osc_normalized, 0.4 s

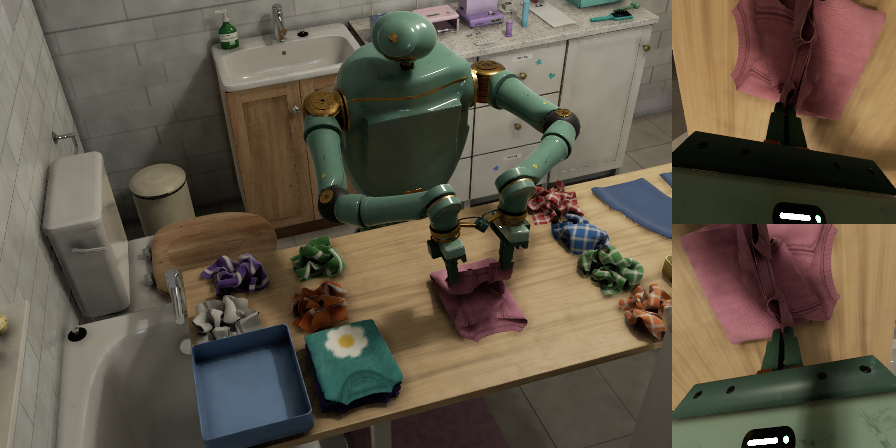R 612 -68 104, 11 12 -99, 99 -4 11, 4. L 617 63 108, 11 -10 -99, -99 4 -12, 3. Base. Camera 1745 -585 1243, -77 17 -62, 26 96 -7

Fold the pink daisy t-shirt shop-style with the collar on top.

[0.308, -0.004, -0.244, 0.014, -0.128, -0.011, 0.93, 0.294, -0.003, -0.253, -0.001, -0.123, 0.011, 0.93, 0.000, 0.000, 0.000]
